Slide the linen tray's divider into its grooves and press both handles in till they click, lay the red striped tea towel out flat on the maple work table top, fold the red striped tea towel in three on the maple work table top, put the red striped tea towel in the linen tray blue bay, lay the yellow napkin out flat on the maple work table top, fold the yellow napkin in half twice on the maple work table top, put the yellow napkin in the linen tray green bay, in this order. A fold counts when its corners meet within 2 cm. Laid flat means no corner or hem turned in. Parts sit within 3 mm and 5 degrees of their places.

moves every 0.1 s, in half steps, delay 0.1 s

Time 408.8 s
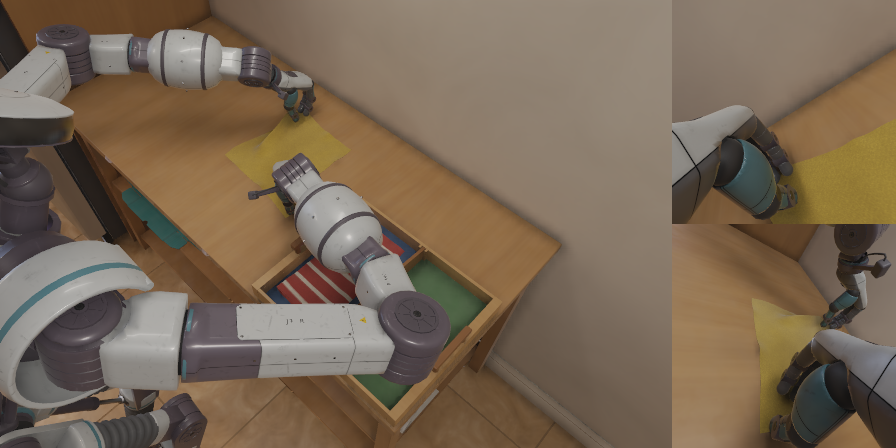C554 R468772466500600501480499598030t521533654i529583654m506583654e531702342 L471772549502600501434502425014t522460654i530426654m506426655e338700519

Lt495497499m500498500
Lt495496499
L499508507
R502504499 L499506507t495496498
R502498499t501496500 L498502505
R502490499 L497496503t496496498m499500500
R503482501t500503499i500499500m500498500 L498486501t499498499
R505476507500502500500t500507499i500496500m500495500 L496478500502502499500t502501500m500501500
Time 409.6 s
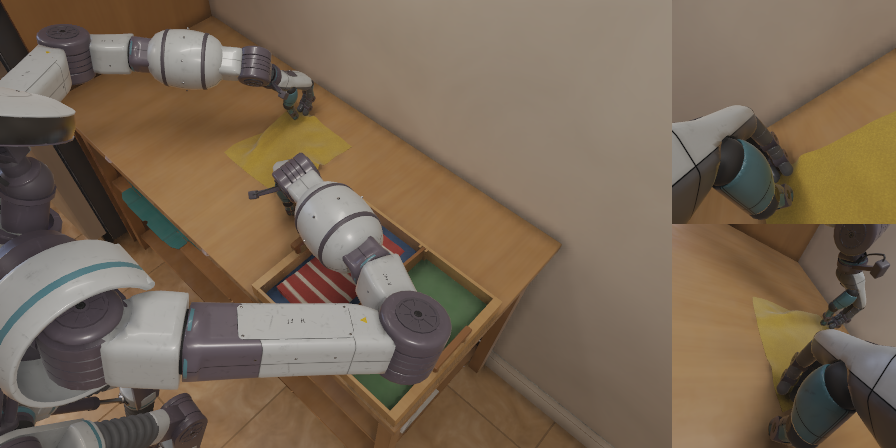C554 R469771466500600501480499598033t522530654i529583654m506583654e531702341 L470772550501600501434502425011t517456652i530426654m506424655e338700519

R511476517500506500500 L488472496502504499500t504502501
R520474535500512500500t500504500i500496500m500495500 L476470494502506499500
R530472553502518499500t500503500i500496500m500495500 L464464491499508498500t502502501
R535470566502524499500t499503500i500496500e496490543 L452460487499512498500e440472500
R538472569502526499500t499503500i500496500 L444458484501514497500
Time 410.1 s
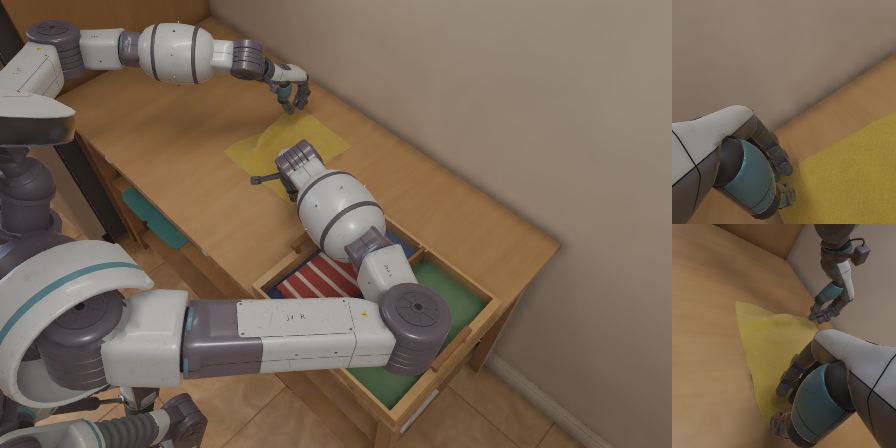C554 R473765473500600502488498599020t522537653i529578654m506577654e531700345 L466765549502600502431503428012t521458653i530426654m506425655e332697519

R539476571502526499500t500504500 L444464477503514497500
R542484572502526499500t500503499m500498499e489500552 L443476471503514497500
R545494575502528499500t500499500i500501500m500500501 L439490466502514495500
R547502574502530499500t500499500i501500500m500501500 L438498463504514494500
R545510575500530500500t500505499i500497499m500499500e479508560 L435504461503514492500e418490479
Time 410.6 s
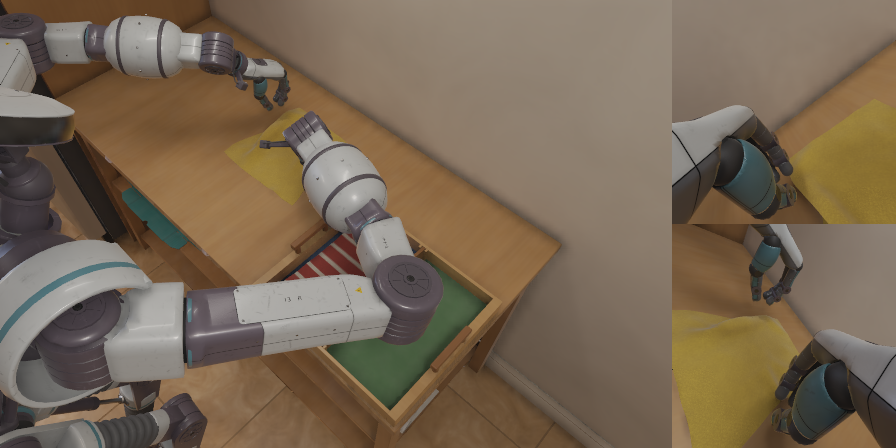C554 R483760490500600503511497599012t521541652i529574654m506574654e529699358 L452757543506600505423508437012t521458653i530426654m506425654e314692517

R545512575499530498500t501511497i500493498m500497498 L436504459503514492500
R546516572501528497500t501513497i500492498m500496499 L439504460503514492500
R541518563501526497500t500497501i500503501m500501500 L446506463504512494500
R532512548501520497500t499492503m500503501e480504542 L461506473503508497500
R521506530501512497500m500503501 L475502482501506497500
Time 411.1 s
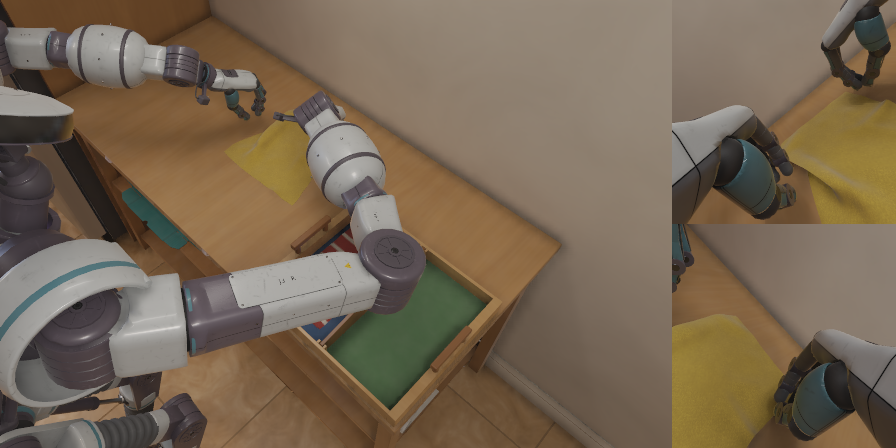C554 R494763508500600502535498594000t522550651i530569653m506572653e523701373 L437758533513599509417516447012t521458653i530426654m506425654e294690512

R510502515501506497500
Rt500499500 L497502497
hold
hold
hold
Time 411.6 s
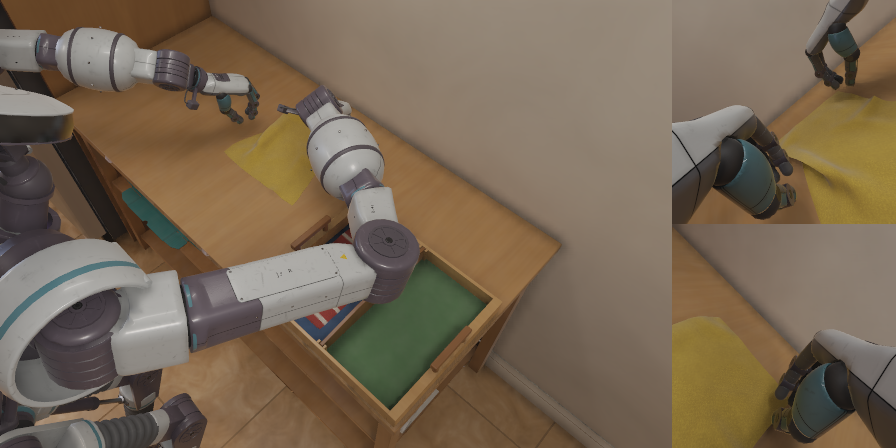C554 R497763512501600502540498591012t521542653i530574654m506575654e521701377 L434758531514599509416517449012t521458653i530426654m506425654e290689510

hold
hold
R497502499
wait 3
R501502504 L504504500501498497500t500503500i500497500m500498500
R500506506 L512506502502496495500t500506500i500494500m500494500
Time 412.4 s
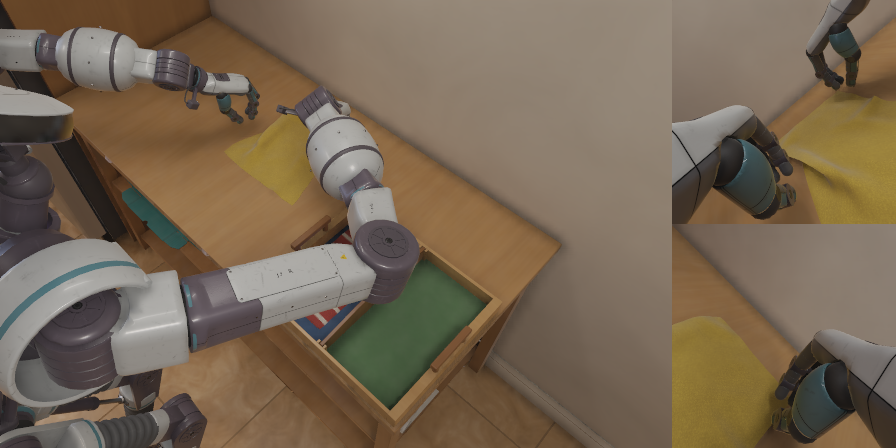C554 R497764512501600502540498591012t521542653i530574654m506575654e521701377 L434758531515599509416517449012t521458653i530426654m506425654e290689510

R500512511 L523514504505494491500t500509500i500492500m500492500
R500514515 L532518509508492488500
R500516517 L536524509512490487500i500496500
R500516517 L538522509511490485500
R500516515 L536524505511490485500
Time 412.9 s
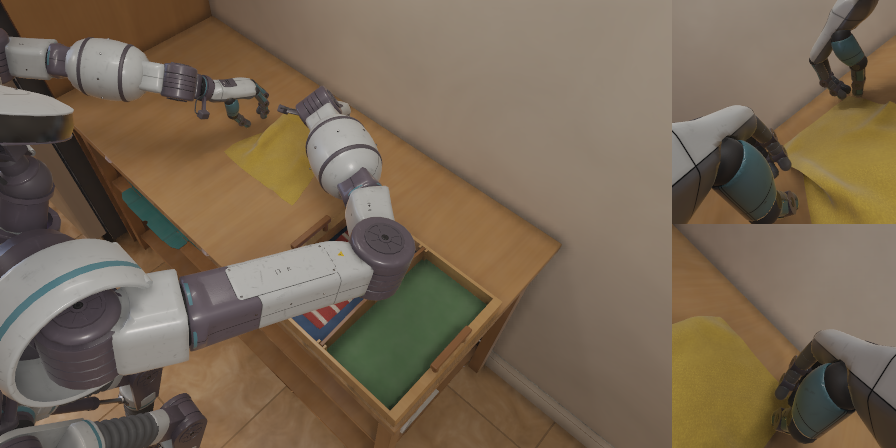C554 R497767516501600502540498592012t521542653i530574654m506575654e520703379 L441762533522596516421527445030t521467653i530417654m506417655e294694511

R501514514 L533524506510492487500e526532505
R500516511e495506509 L526526505507494491500
R500520506 L520526501504496494500
R501516504 L514524497
R501518502 L509526494
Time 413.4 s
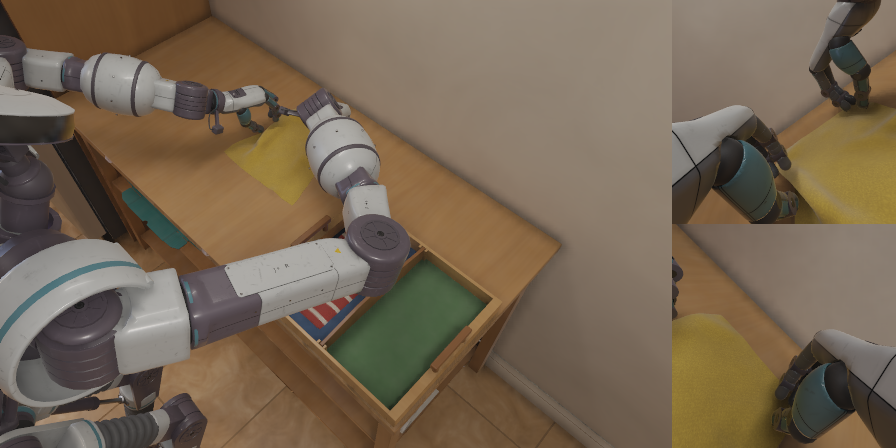C554 R497771519501600502540498591012t521542653i530574654m506575654e518705382 L448768534529593522427537442030t521467653i530417654m506417655e299702511

R503510501 L504516499
R502508499 L499510503
R506508498 L495510504t501501500
R507508497500502500500 L494508507
R511508496 L493508509t500502501
